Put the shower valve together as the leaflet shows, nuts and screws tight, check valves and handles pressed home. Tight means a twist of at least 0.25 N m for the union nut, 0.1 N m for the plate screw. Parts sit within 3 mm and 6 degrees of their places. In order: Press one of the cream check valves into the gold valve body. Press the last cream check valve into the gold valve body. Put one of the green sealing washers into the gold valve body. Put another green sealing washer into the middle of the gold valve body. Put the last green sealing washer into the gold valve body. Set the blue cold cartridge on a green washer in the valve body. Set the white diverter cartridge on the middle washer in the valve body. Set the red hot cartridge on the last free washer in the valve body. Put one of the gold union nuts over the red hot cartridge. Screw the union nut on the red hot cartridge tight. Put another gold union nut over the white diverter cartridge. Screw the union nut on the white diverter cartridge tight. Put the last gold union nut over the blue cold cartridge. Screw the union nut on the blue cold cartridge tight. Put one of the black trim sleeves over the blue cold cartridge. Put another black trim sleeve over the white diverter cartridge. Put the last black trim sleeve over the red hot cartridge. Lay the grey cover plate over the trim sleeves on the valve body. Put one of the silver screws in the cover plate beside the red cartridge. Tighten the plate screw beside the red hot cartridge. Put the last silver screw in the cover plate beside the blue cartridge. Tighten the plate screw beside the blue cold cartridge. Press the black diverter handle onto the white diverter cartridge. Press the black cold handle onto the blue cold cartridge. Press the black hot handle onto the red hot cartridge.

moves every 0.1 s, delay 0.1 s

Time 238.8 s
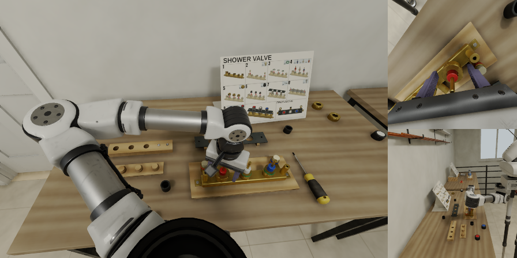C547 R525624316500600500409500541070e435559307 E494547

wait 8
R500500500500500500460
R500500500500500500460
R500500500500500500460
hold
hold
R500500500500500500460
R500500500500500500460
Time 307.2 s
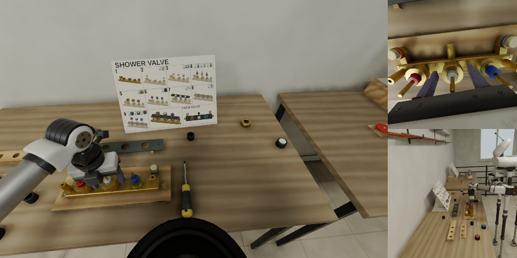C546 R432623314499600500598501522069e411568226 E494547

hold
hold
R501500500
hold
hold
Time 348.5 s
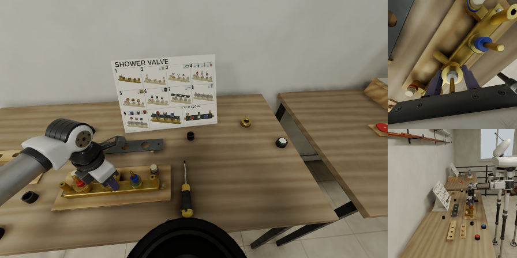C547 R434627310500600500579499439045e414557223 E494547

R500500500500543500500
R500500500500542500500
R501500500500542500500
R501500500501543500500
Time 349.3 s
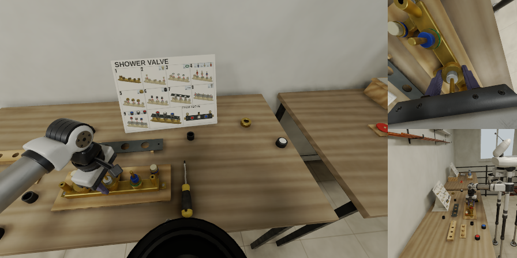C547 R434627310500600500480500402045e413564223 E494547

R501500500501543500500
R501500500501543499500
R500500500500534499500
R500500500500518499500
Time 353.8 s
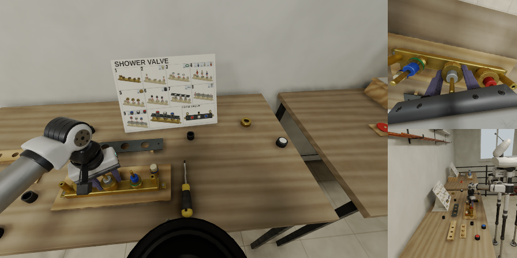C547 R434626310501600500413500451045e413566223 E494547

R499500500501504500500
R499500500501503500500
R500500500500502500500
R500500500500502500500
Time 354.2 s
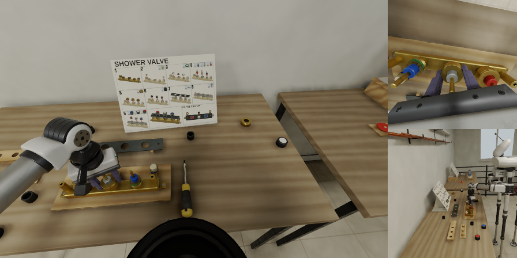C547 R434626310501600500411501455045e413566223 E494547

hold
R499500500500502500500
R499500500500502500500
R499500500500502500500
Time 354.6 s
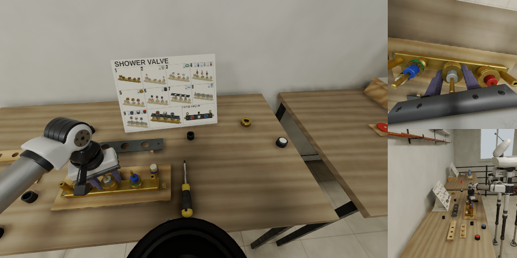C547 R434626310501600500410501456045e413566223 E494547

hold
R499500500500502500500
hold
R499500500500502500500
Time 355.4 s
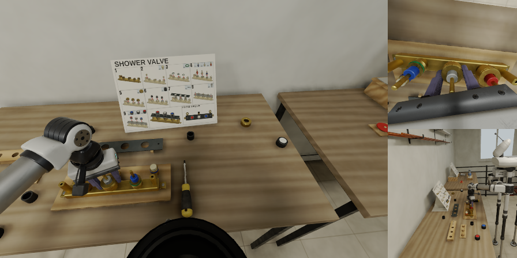C547 R434626310501600500409500459045e412566223 E494547

R499500500500502500500
R499500500500502500500
hold
R499500500500502500500
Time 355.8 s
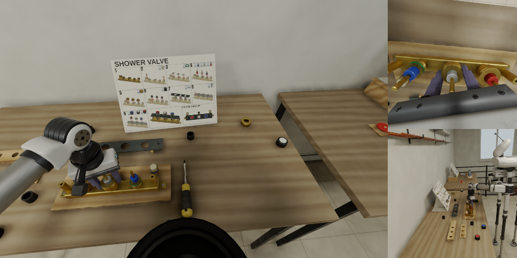C547 R434626310501600500408500461045e412566223 E494547

hold
R499500500500503500500
hold
hold
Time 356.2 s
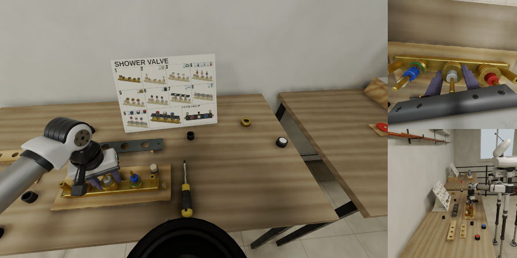C547 R434626310501600500407500462045e412566223 E494547

R499500500501502500500
hold
R499500500500503500500
hold
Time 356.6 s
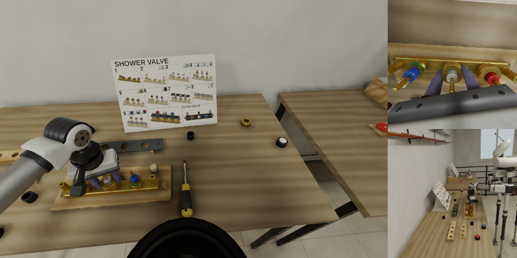C547 R434626310501600500407501464045e412566223 E494547

hold
R499500500500502500500
hold
R499500500500503500500
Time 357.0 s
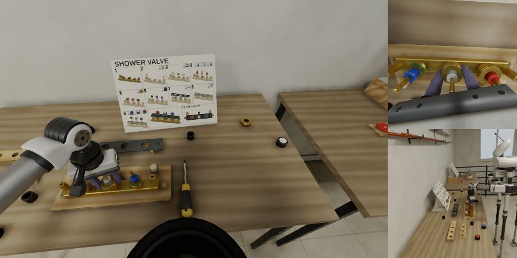C547 R434626310501600500406501465045e412567223 E494547

hold
hold
R500500500500500500500
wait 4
R500500500500501500500
R500500500500503500500
R500500500500504500500
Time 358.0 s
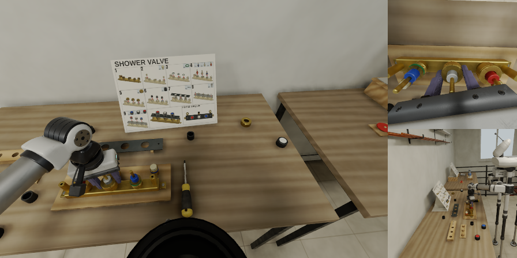C547 R434626310501600500406501466045e412567223 E494547

R500500500500505500500
hold
R500500500500503500500
R500500500500503500500
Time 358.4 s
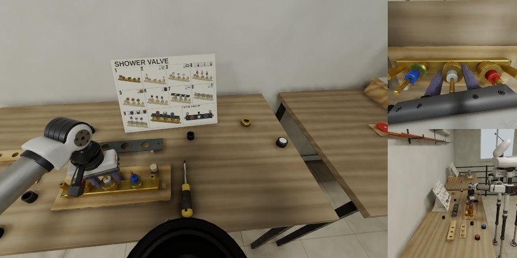C547 R434626310501600500405501470045e412567223 E494547

hold
R500500500500503500500
R500500500500504500500
hold
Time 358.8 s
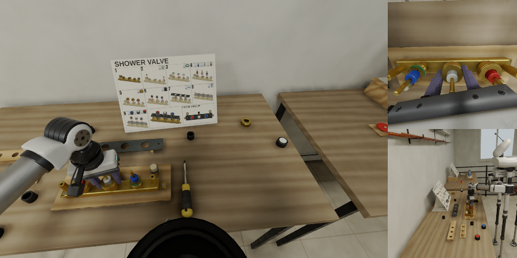C547 R434626310501600500404501471045e412567223 E494547

R500500500500500500500
hold
hold
hold
hold
R500500500500499500515
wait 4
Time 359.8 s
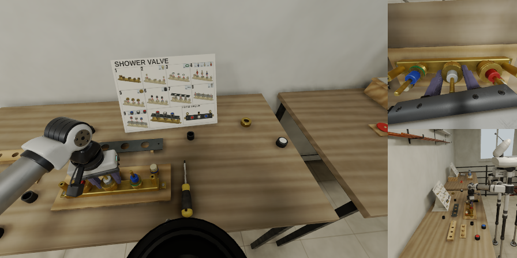C547 R434626310501600500404501472047e412567223 E494547

hold
hold
hold
R500491500
R500480500
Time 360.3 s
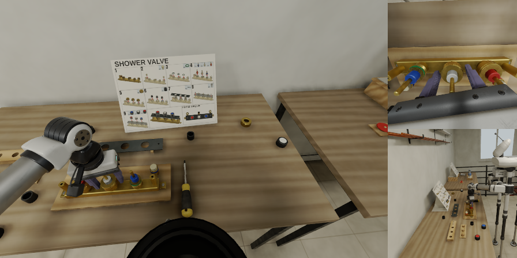C547 R434626310501600500404501471060e412567223 E494547

R499467500
R501459501
R505454504
R513456507
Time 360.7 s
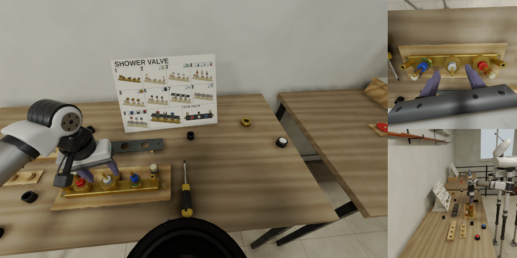C547 R435612311500600500404500471060e413561223 E494547

R526471515500501500500
R538489523500502500504
R544501528
R544503529500502500500e498486548
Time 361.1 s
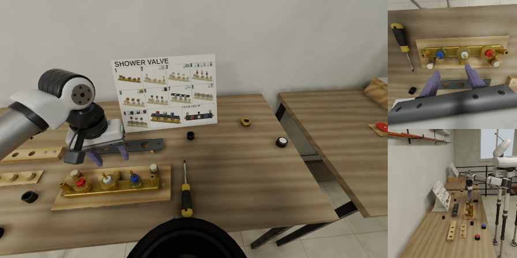C547 R446602318500600500404500473060e413553232 E494547

R544503528500502500500e501486549
R545503528500502499497e503488550
R545503528500502499500
R545503529501502500500
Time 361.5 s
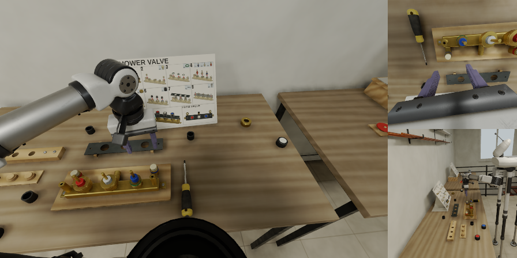C547 R464603329500600499403500475064e413548252 E494547

R545502528501502500500e510502555
R545502528500502500500e511510557
R544503528500502499500
R544504528500502500500
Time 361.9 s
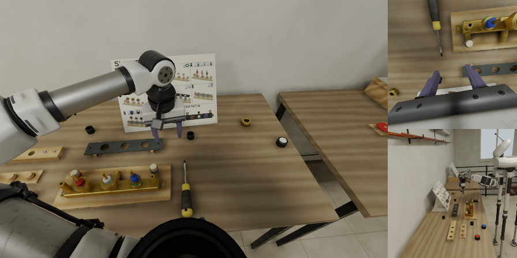C547 R482604340500600499402500478061e417548274 E494547

R545504528501502500500
R545503528501502500505
R545503529501502500500
R545503529500502500500
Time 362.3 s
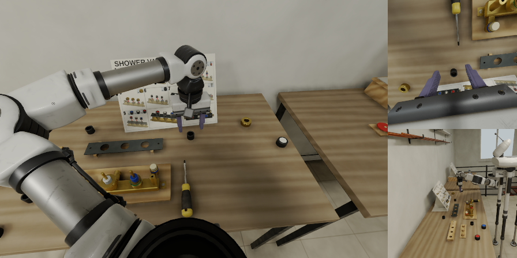C547 R500605352500600500402500481062e427547295 E494547

R545503528500503500497
R545503528
R545503527501502499500
R545503527501502499500
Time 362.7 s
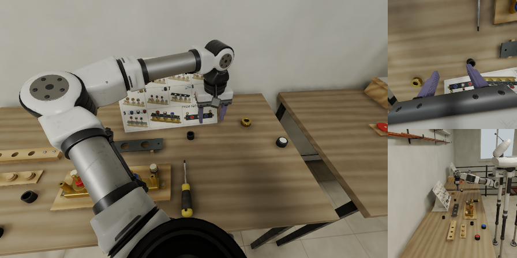C547 R518607363500600499401499484063e441547312 E494547

R544503527501502500500
R544503527501502500500
R545503528501502500500
R545503529501502500500
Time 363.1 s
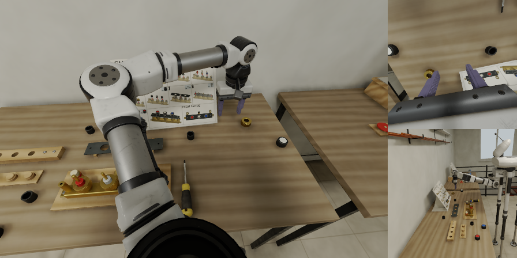C547 R536608374500600500401500486063e458549325 E494547

R545504529500502500500
R542507527500502499500
R535519524
R526533520501501500500
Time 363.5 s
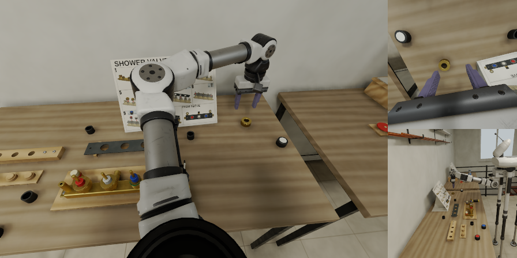C547 R554610385500600499401500489063e477553333 E494547

R516541514
R508542508
R503535504
R501527503
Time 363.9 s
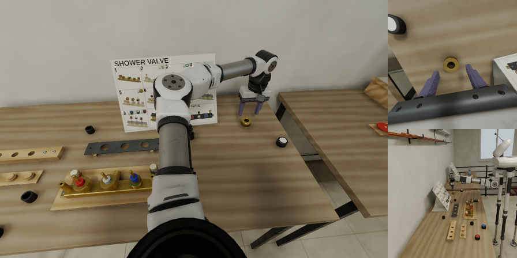C547 R560626390499600500401499490063e487562337 E494547

R501516502
R500509502
R500503501
hold
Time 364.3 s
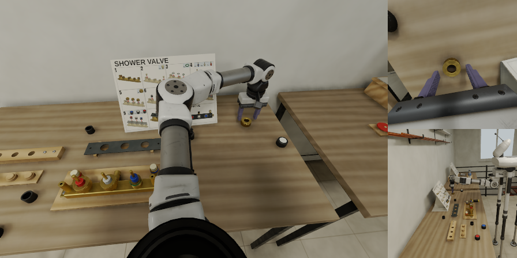C547 R561632391500600500401500490063e488566338 E494547

hold
R500503500
R501506500500500500497
R501511500500500500507
R501512500
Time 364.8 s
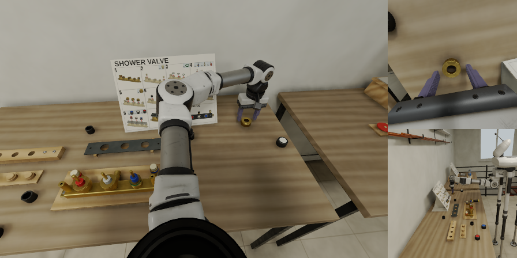C547 R561633391500600500401500490063e488566338 E494547

R501512499
R501510499
R501507499
R500504500
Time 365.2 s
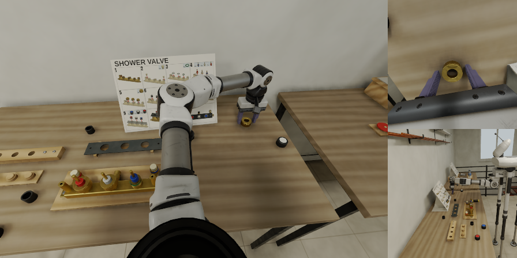C547 R561637391500600500401500490060e488569338 E494547

R500501500500500500503
hold
R500500500500500500471
hold
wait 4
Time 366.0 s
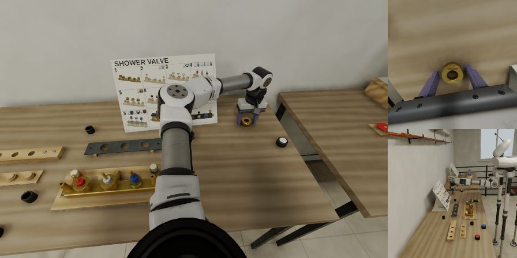C547 R561639390500600500401500490063e488569338 E494547

hold
hold
hold
hold
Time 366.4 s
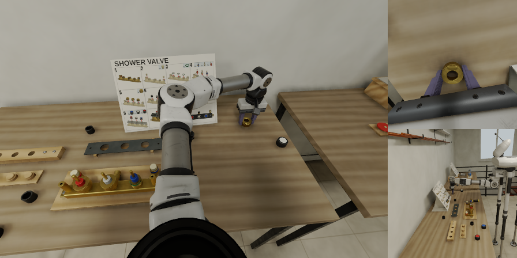C547 R561639390500600500401500490045e488569338 E494547

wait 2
R500491500
R500480499
R499466498
R498458496
R490455490
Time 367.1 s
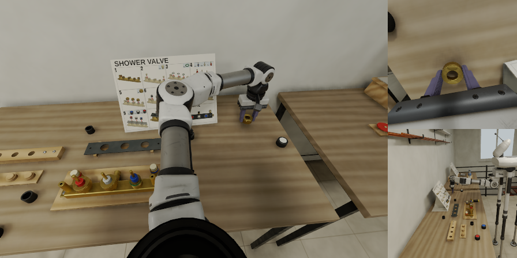C547 R561632390500600500401500490045e488566338 E494547

R482459483e475473491
R473467476e465475487
R468474471e460478484
R464479468
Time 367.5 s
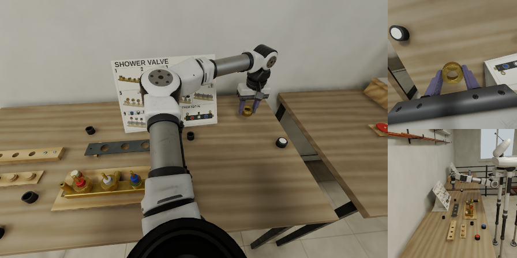C547 R555616384500600501401500490045e479556334 E494547

R464478468
R464478467
R464479467
R462483468
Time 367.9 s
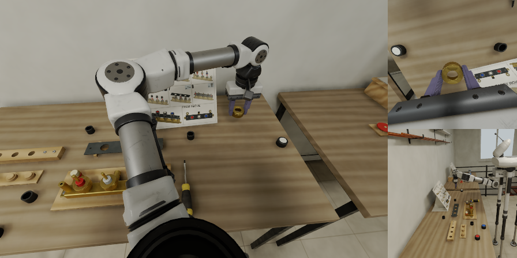C547 R541607371500600501401500490045e462548326 E494547

R460487469499498500500e458505476
R459492470499497500500e457511475
R458496470499496500500e459509470
R457498470500495500500e461502465
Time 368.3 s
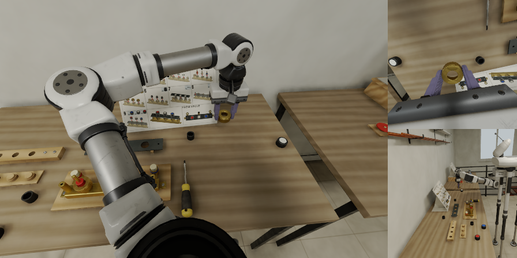C547 R525602359500600501401500488045e445548316 E494547

R457499471500495500500e463502462
R457499472499495500500
R456501472499495500500
R456500471499495500500
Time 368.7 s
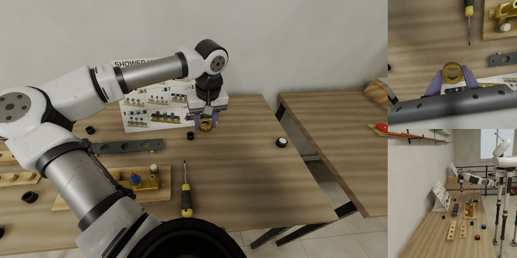C547 R508601347500600501402500481045e430550301 E494547

R456500471500495500500
R456500471500495500500e475500446
R456500471500495500500e479499443
R456500470499495500500e482503443
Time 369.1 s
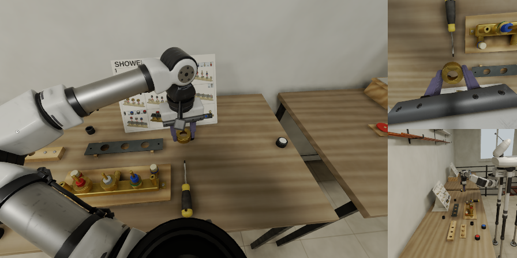C547 R492601337500600501403500475045e418552281 E494547

R457499471499495500500
R457499471499495500500
R457499471500495501500
R457501471500495501500
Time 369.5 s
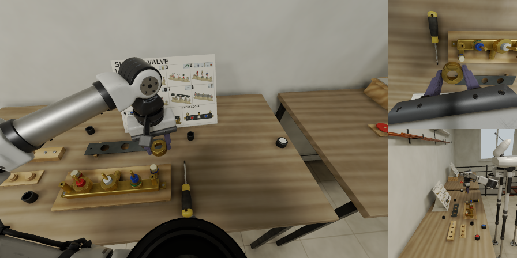C547 R473601324501600500405501468045e411555258 E494547

R458505473500495500500
R468517479499496500500
R480527487
R492530495
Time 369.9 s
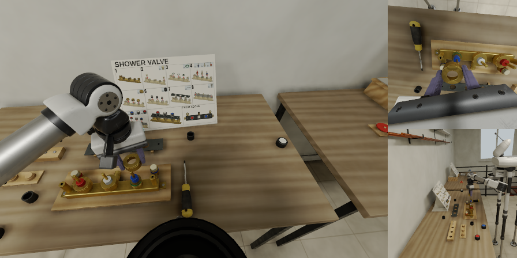C547 R456604313501600500408501461045e410563237 E494547

R498525498
R500516500
R500508500
hold
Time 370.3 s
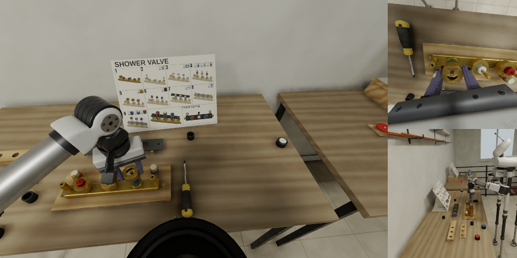C547 R454614312500600500408500461045e410568234 E494547

R500500500
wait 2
R500501500
R500502500
R500504500
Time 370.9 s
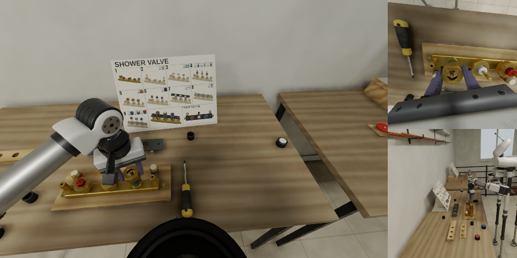C547 R454615312500600500408500461045e410569234 E494547

R500504501
R500505500
R500505500
R500505500
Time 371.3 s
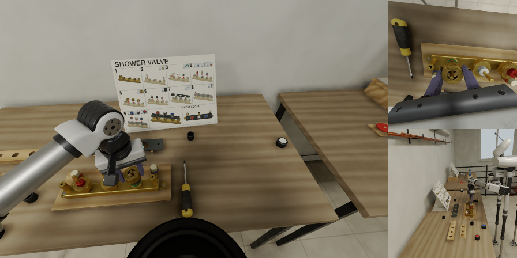C547 R454617312500600500408500461045e409570234 E494547

R500504500
R500504500
R500504500
R500504500
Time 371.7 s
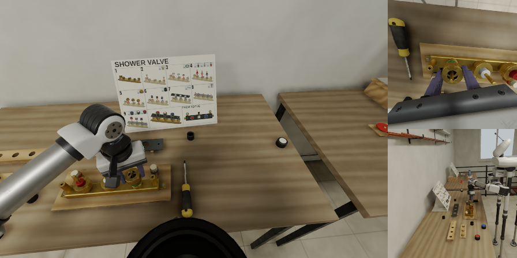C547 R454619312500600500408500461045e409571234 E494547

R500504500
R500504500
R500504500
R500504500
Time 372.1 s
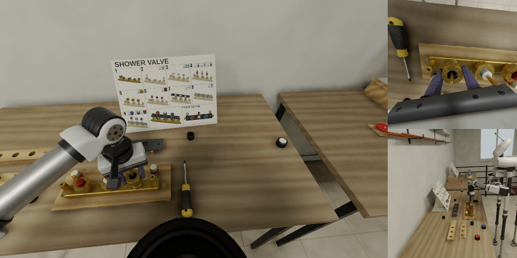C547 R454621312500600500408500461045e409572234 E494547

R500504500
R500505500
R500505500
R500504500
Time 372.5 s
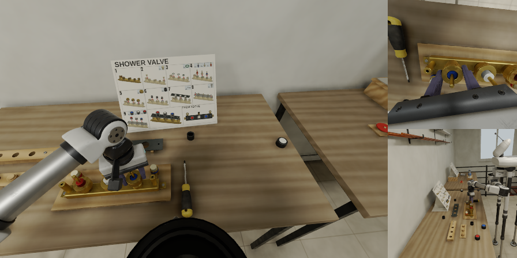C547 R454623312500600500408500461045e409573234 E494547

R500504500
R500504500
R500504500
R499504500
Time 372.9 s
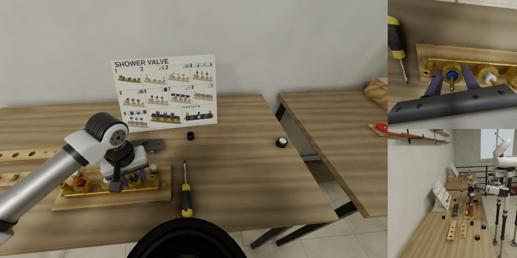C547 R454625312500600500408500461045e409574234 E494547

R499505500
R500500500
hold
hold
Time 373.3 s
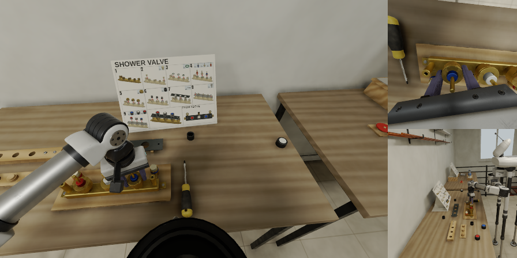C547 R454625312500600500408500461045e409574234 E494547

hold
hold
hold
R499500500
hold
hold
hold
hold
hold
R500500500
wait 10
R500500500500503500500
R500500500500510500500
